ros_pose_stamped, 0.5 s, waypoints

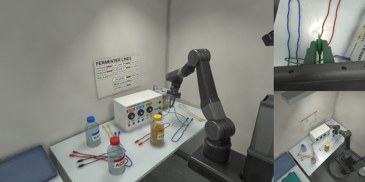R 508 -155 959, -5 39 -92, 92 37 10, 12. Base. Camera -230 879 1537, 70 -63 -33, -67 -74 -3
pose: {position: {x: 0.5082, y: -0.1550, z: 0.9588}, orientation: {x: -0.542, y: -0.816, z: -0.149, w: 0.130}}
gripper: {position: 0.0124}
base: {forward: 0.0000, left: 0.0000, turn_left: 0.000}

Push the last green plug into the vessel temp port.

pose: {position: {x: 0.5391, y: -0.2243, z: 1.0074}, orientation: {x: -0.513, y: -0.853, z: -0.096, w: 0.032}}
gripper: {position: 0.0003}
base: {forward: -0.0001, left: 0.0000, turn_left: 0.000}
